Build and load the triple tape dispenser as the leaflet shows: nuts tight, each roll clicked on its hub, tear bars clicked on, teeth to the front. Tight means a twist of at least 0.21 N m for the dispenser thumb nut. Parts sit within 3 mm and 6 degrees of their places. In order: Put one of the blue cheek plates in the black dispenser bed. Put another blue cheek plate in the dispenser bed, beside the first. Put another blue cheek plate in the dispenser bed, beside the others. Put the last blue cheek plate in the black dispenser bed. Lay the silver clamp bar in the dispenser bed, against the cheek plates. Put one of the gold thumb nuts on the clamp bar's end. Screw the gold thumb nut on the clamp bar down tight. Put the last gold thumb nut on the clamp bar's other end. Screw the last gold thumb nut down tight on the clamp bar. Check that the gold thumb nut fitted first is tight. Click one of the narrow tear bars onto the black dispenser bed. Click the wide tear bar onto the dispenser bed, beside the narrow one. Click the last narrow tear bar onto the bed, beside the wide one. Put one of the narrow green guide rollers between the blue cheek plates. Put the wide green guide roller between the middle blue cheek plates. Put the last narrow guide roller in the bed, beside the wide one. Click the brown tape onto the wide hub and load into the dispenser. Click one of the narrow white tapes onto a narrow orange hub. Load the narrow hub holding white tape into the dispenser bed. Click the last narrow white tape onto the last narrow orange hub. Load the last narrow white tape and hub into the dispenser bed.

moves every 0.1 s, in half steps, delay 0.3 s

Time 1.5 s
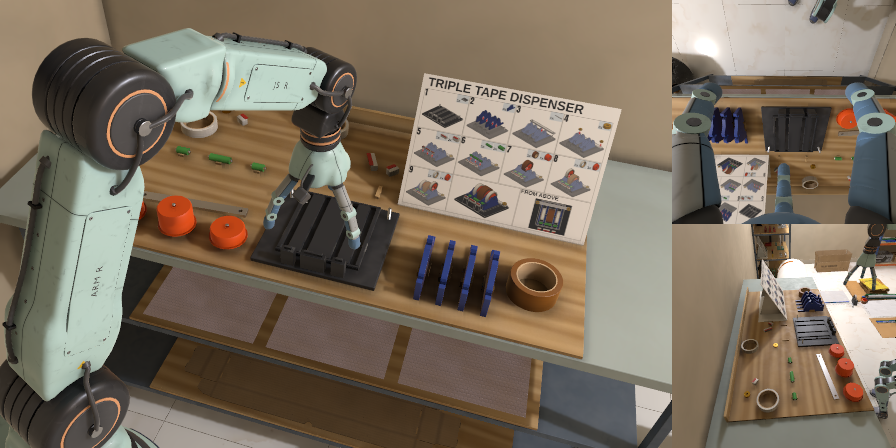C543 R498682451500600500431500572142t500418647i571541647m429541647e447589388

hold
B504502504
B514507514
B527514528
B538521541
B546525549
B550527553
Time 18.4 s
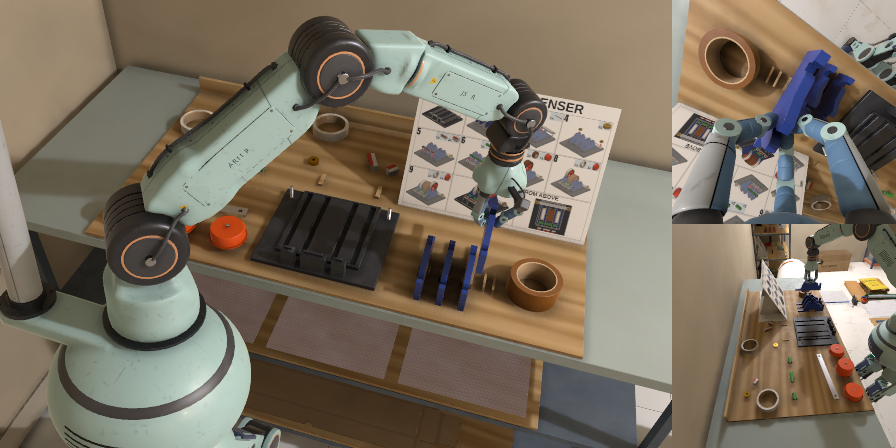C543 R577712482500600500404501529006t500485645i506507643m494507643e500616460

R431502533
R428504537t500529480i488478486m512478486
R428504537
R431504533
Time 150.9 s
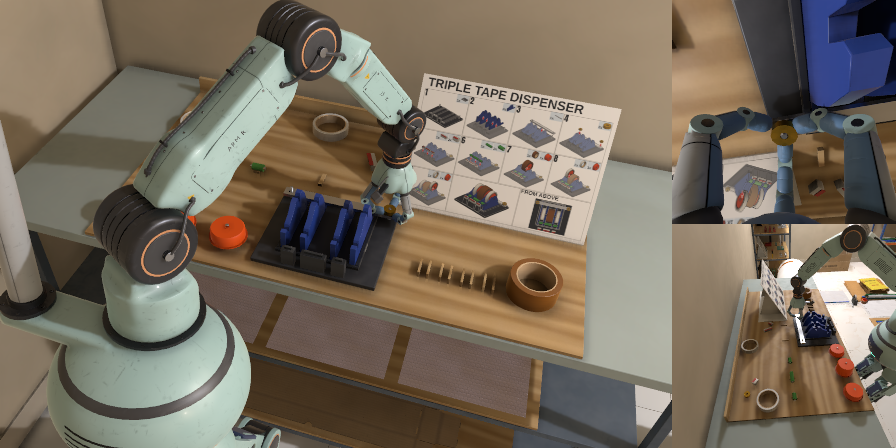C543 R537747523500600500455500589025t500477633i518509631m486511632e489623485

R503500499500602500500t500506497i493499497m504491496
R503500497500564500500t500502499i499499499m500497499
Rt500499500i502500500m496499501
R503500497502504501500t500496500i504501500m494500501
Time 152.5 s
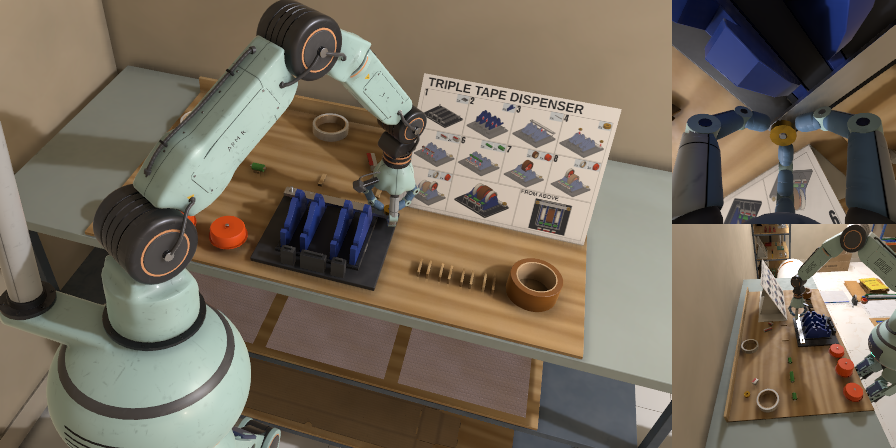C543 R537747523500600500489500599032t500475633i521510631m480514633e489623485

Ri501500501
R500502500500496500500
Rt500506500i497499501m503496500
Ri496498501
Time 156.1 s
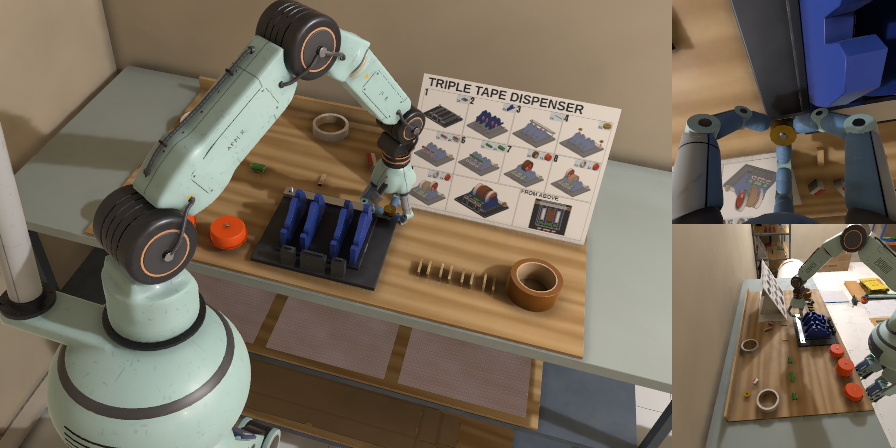C543 R537747523500600500456500590028t500475632i518509632m483510633e489623485

R503504497500604500500t500508497i489496494m509492492
R501502496500566500500t500507497
R499500496500526500500t500508496i491495495m507487493
Rt500509496m504486494
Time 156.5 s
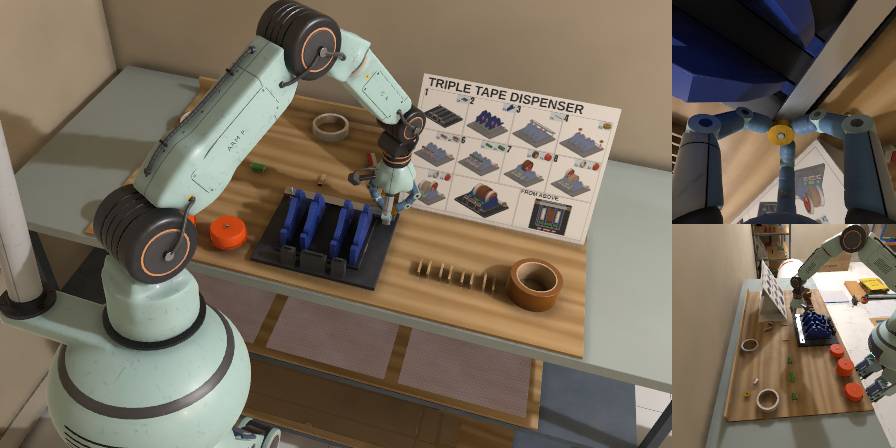C543 R538747524500600500534500594024t500477631i516508631m487514632e489623485

R500500500500498500500m503485494
Rm502485495
hold
hold
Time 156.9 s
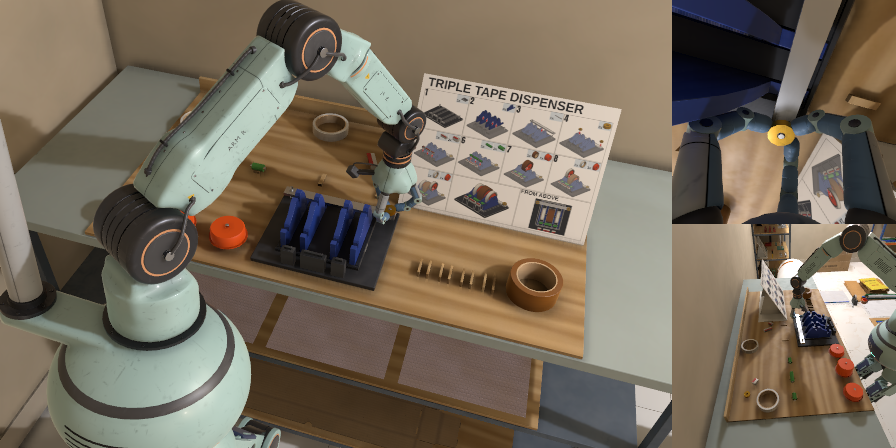C543 R538747524500600500552500586023t500477632i515508631m491515631e489623485

Rm502484495
Rt500507497i494497497m501489497
Rt500502499i498499499m500497499
Rt500499500i501501500m499501500
Rt500496500i503502500m497502500
Rt500495500i503502500m496502500
hold
Rt500501500i502501500
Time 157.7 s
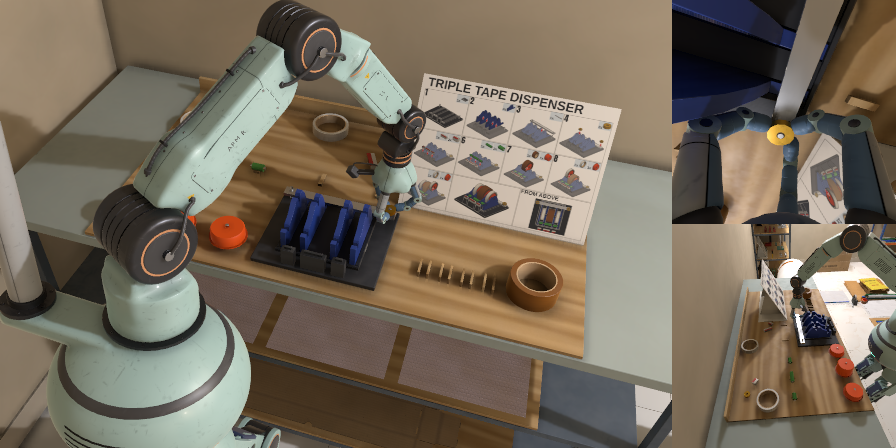C543 R538747524501600500551500586023t500477632i515508631m491515632e489623486

Rt500502500i502501500
hold
hold
hold
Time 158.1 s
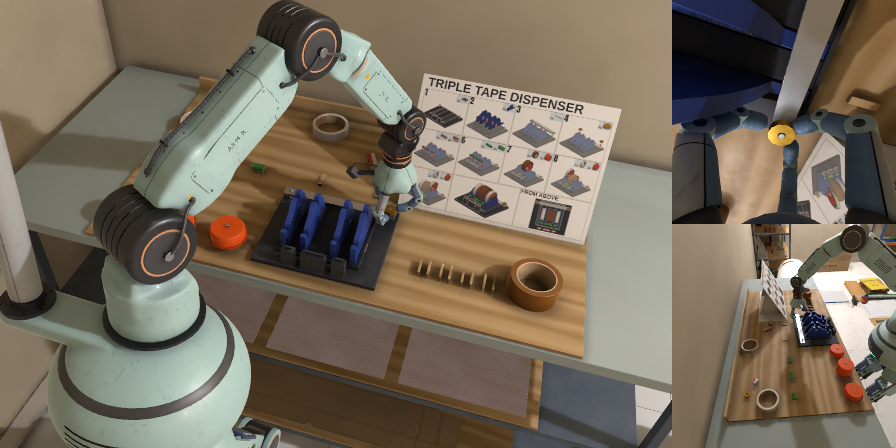C543 R538747524500600500551500586030t500472632i517510631m487517632e489623485

R499498497
R499496497500490500500
R499496497500450500500i501501501m496500500
R501498498500412500500m496500500
R500500500500396500500t500501500i502501501m495498500
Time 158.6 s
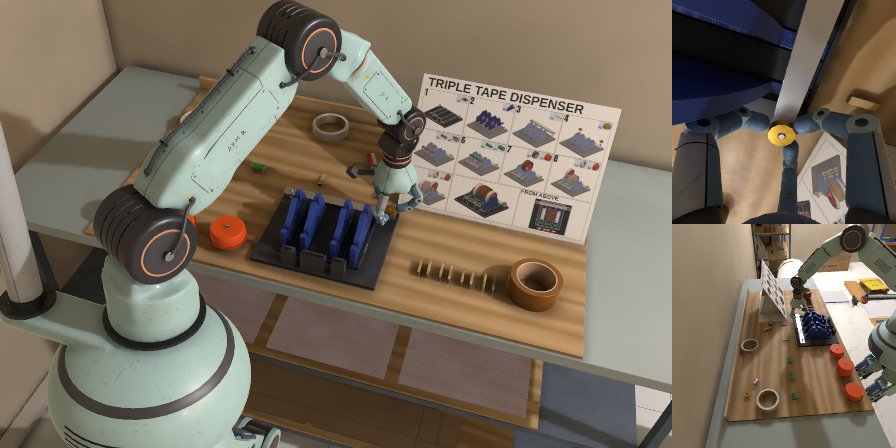C543 R538747524500600500551500586030t500474632i519510631m487517632e489623485

R500502500500392500500
R500500500500390500500m497498501
R501500498500402500500m498498501
R500500500498442499500i501501501m498498501
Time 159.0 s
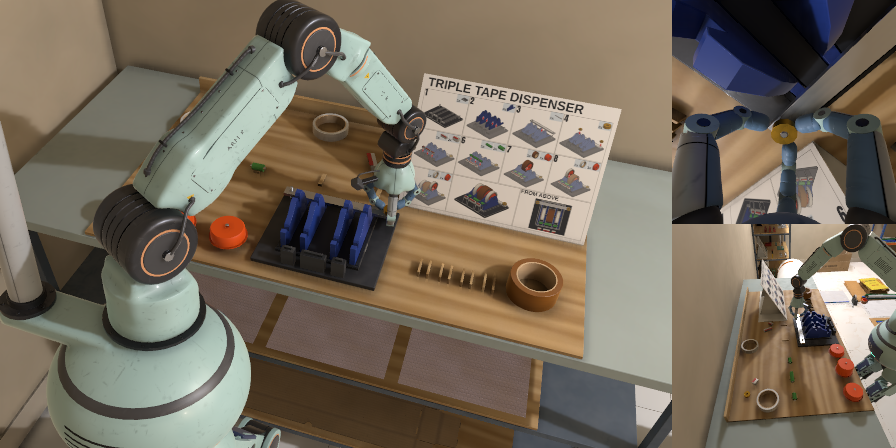C543 R537747523500600500498500600032t500474632i520511632m483517632e489623485

R500500500498480499500
Rm499499500
hold
hold
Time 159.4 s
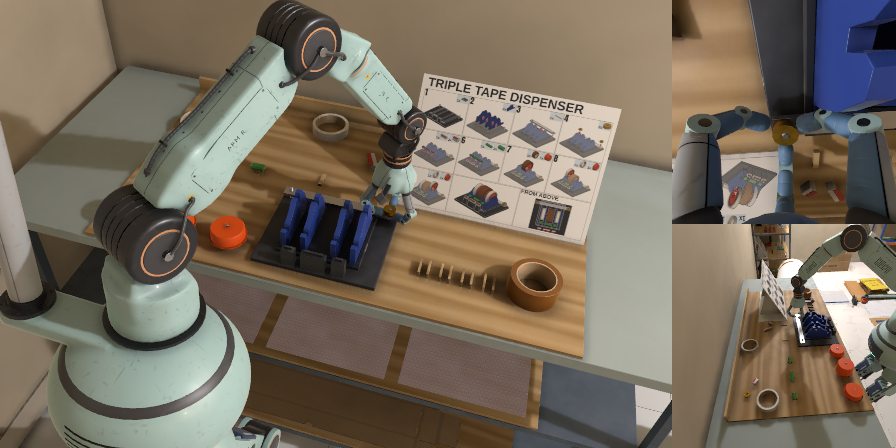C543 R537747523500600500437500577033t500475632i521512632m480514633e489623485

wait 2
Rt500505500i496498500m504497500
hold
Rt500505500i496498500m504497500
Rt500503500i498499500m504497500
Rt500498500i501500500m504497500
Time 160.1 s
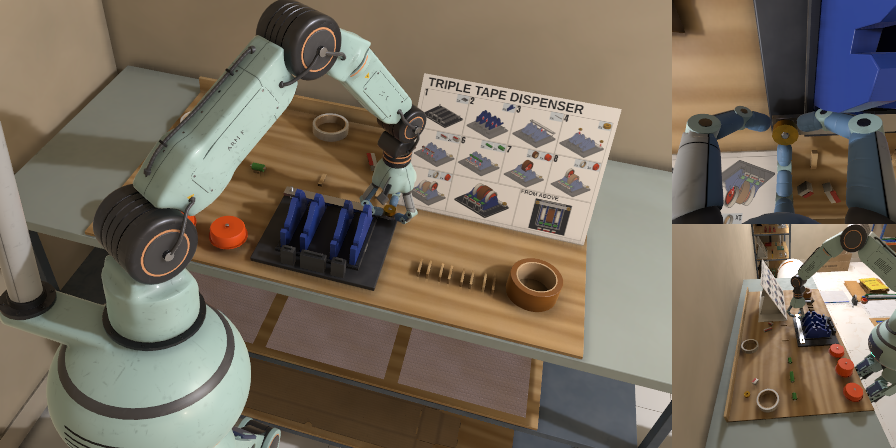C543 R537747523500600500436501577032t500476632i521512633m480513633e489623485

Rt500499499i499499499m501499499
Rt500506496i490494494m509495494
Rt500511493i484491489m514492488
Rt500506497i490494494m509495494
Rt500506497i488494493m511494493
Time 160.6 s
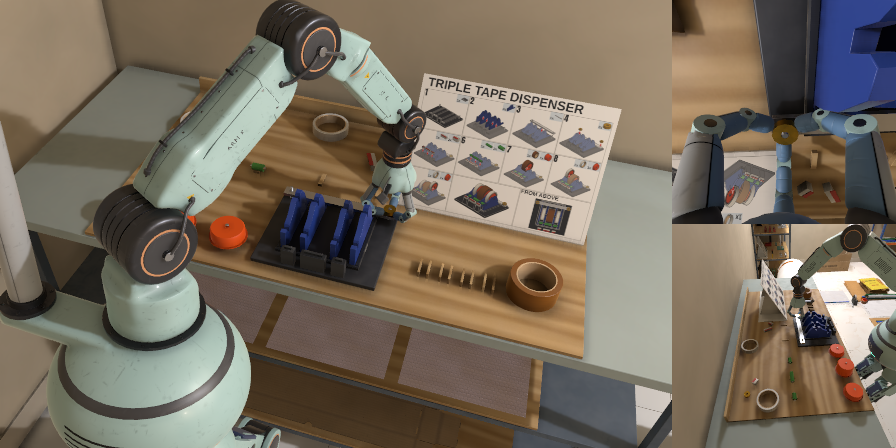C543 R537747523500600500436501577025t500479632i519511633m484509633e489623485

Rt500508496i487493491m513493491
Rt500509495i485492490m514492490
hold
R500498500502504501500
R500498500502524501500
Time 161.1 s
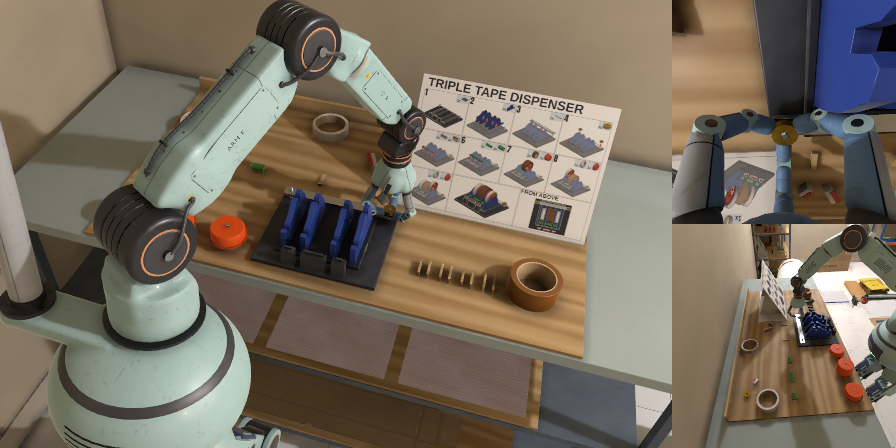C543 R537747523500600500436501577021t500481631i517509632m485509632e489623485

R501498498500546500500
R500498500500554500500
R500498500500554500500
R502498501500552500500
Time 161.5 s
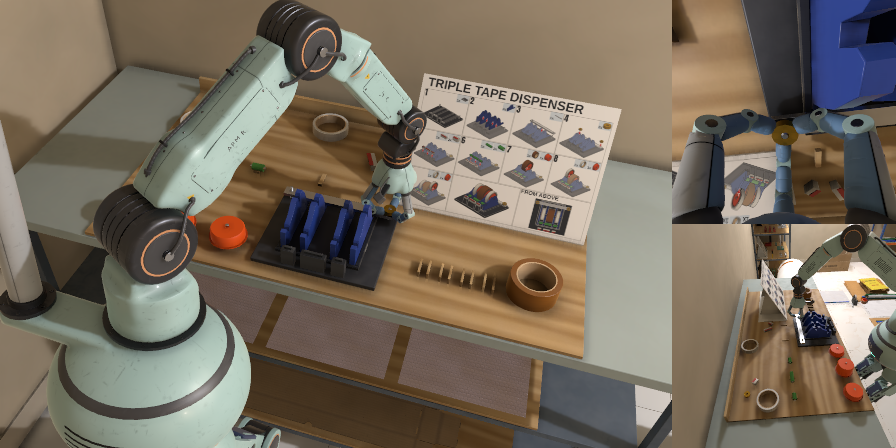C543 R537747523500600500446500584021t500482631i517509632m485508632e489623485

R502500501500554500500
R500498500500556500500i485493490m513494491
R500498500500554500500t500510494i483492489m515493490
R502498501500554500500t500509495i485493490m514494491
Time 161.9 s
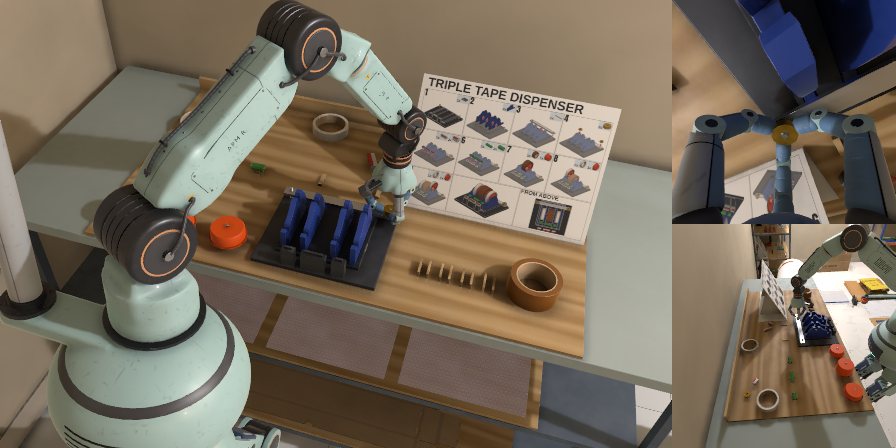C543 R537747523500600500484500599021t500481631i517509632m485508632e489623485

R502498501500554500500t500509494i484492489m514494490
R502498501501552498500t500511493i482491487m516493488
R501498503501548498500t500512492i481490486m518492487
R501498503500530500500t500513492i480489485m518491486
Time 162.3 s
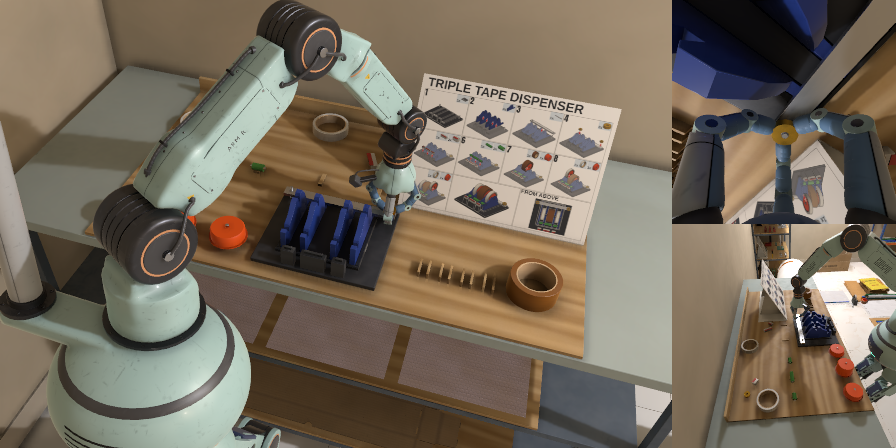C543 R538747523500600500526500597021t500481631i517509632m485508632e489623485

hold
Ri480490485m518492486
hold
R500500500500500500500
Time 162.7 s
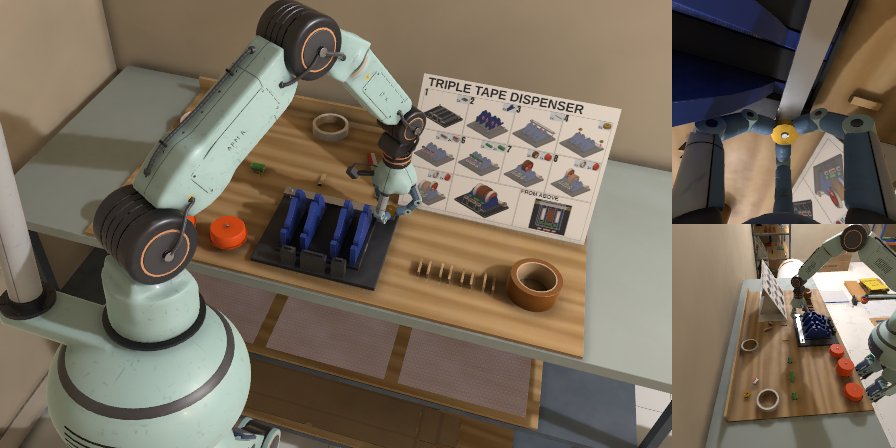C543 R538747523500600500552500585020t500482631i517509632m486507631e489623485

hold
hold
hold
Rt500510493i483491488m515494489
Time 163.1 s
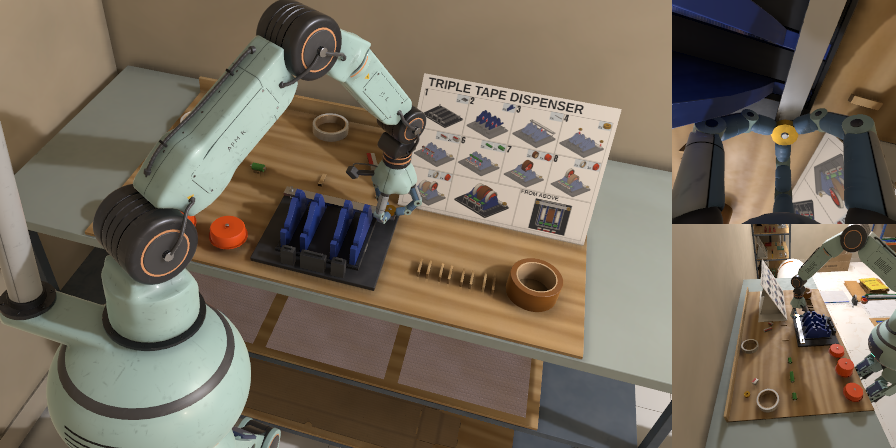C543 R538747523500600500552500585020t500482631i517510632m485507631e489623485

Rt500504498i493496497m507497497
Rt500499500i501500500m499500500
Rt500497500i502501500m498501500
Rt500496500i503502500m497502500
hold
Ri502501500m498502500
Ri502501500
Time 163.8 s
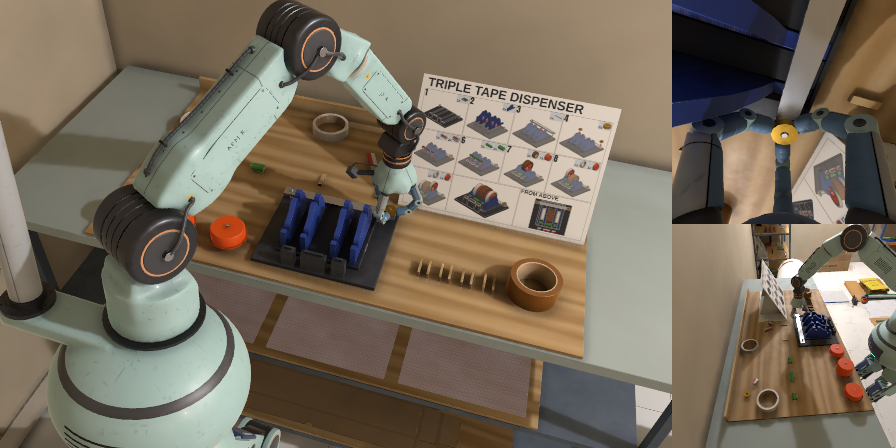C543 R538747523500600500552500585025t500479632i519510632m483508632e489623485

Ri502501500
hold
R500500500500494500500i501501500
R501500503500458500500
R501498503500416500500
R499498502500396500500i499500500m498501500
